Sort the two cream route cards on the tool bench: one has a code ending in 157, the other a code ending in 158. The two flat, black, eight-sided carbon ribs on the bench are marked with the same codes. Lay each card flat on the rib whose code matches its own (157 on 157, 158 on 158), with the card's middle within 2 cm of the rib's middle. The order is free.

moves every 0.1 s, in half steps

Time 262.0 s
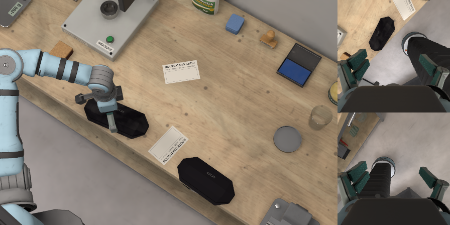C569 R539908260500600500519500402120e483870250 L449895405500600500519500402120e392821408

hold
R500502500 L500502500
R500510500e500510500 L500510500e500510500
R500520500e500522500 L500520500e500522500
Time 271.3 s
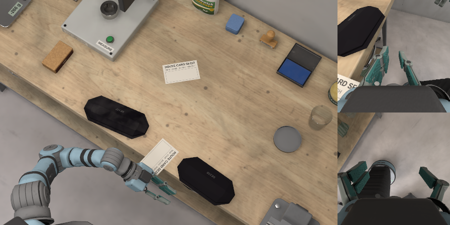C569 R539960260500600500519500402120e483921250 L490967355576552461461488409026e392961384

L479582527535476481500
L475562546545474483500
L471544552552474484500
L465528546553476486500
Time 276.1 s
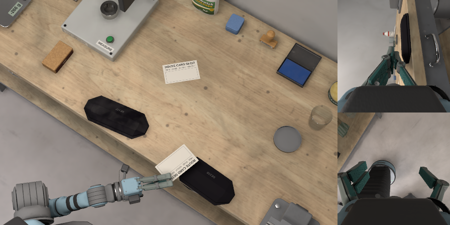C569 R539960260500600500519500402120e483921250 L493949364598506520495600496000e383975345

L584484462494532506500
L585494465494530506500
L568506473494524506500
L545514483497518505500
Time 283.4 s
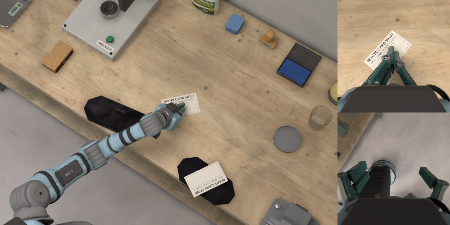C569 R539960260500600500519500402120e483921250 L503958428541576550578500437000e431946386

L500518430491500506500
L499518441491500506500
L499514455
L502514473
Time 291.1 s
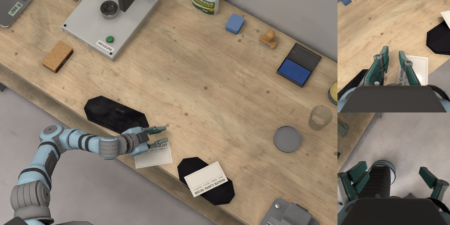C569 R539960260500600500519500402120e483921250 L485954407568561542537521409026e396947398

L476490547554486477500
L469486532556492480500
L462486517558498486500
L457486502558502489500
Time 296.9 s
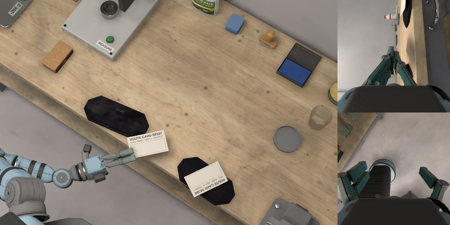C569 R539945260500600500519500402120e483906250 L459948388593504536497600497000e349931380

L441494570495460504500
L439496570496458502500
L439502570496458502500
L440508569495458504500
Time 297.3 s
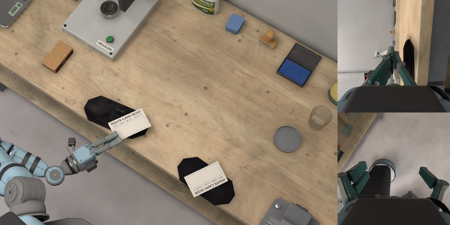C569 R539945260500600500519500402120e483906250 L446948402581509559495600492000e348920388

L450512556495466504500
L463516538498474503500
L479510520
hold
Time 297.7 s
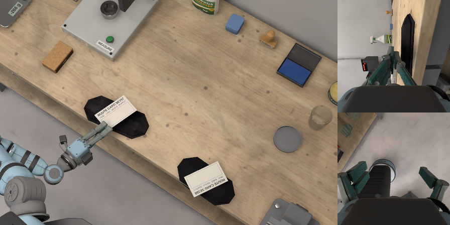C569 R539945260500600500519500402120e483906250 L438950411568512572495599489000e348919389

L497500501
hold
L500500500
L500502500500498500500
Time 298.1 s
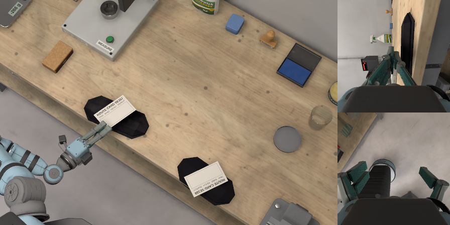C569 R539945260500600500519500402120e483906250 L438950411568512572494599489000e348919389

L501514503500492500500
L501524503500488500500
L500526500499492502500
L501522498499498502500
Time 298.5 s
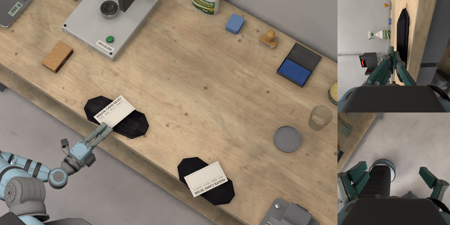C569 R539945260500600500519500402120e483906250 L438955411563512577495599489000e346929379

L500514500
L502506501500500500518
hold
hold
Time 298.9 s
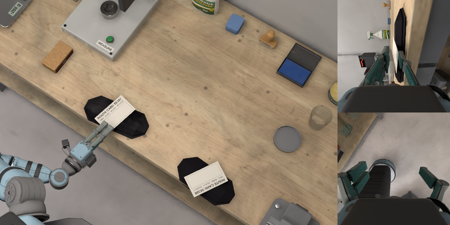C569 R539945260500600500519500402120e483906250 L438957412563512577495599489024e346931377

hold
hold
hold
L492500493
L484498483
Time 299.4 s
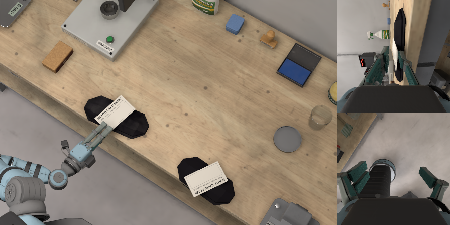C569 R539945260500600500519500402120e483906250 L437957410563512577495599489024e346931376

L477496472
L471494464
L463494457
L456492452
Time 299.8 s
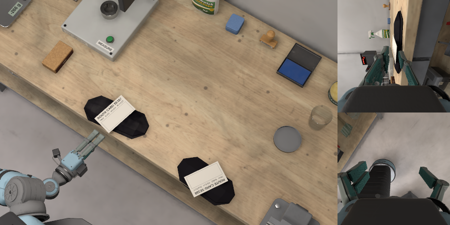C569 R539945260500600500519500402120e483906250 L430955402562512577495599489024e339930366

L462492458
L474492466
L488496481
hold
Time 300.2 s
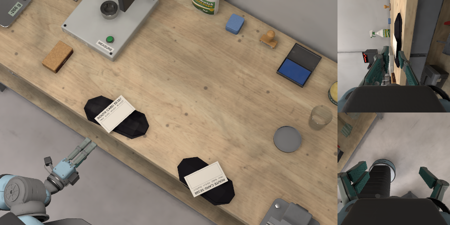C569 R539945260500600500519500402120e483906250 L425954396562512577495599489024e333928354

L500500500
hold
L500500500500500500540
L500500500500500500540
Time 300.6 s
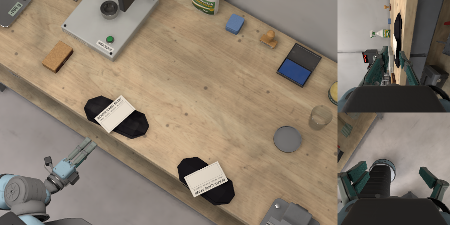C569 R539945260500600500519500402120e483906250 L425954396563512577495599489033e333928354

L500500500500500500540
L500500500500500500540
L500500500500500500540
L498500499500500500530
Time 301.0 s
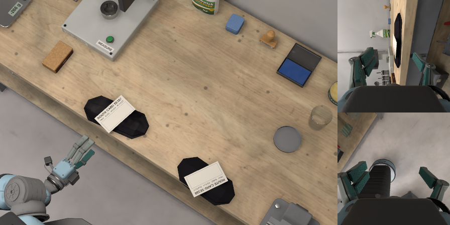C569 R539945260500600500519500402120e483906250 L425954396563512577495599489103e333928354

hold
L500498500
hold
hold
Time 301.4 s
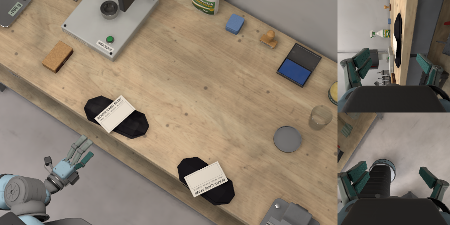C569 R539945260500600500519500402120e483906250 L425954396563512577495599489110e333927354

hold
hold
hold
hold
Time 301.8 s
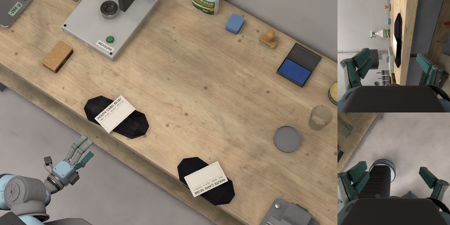C569 R539945260500600500519500402120e483906250 L425954396563512577495599489110e333927354

hold
hold
hold
hold
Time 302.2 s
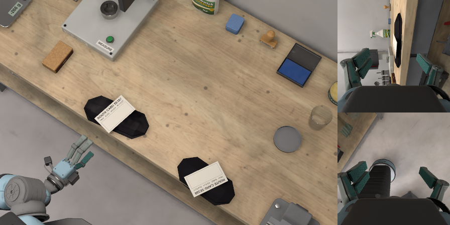C569 R539945260500600500519500402120e483906250 L425954396563512577495599489110e333927354

done
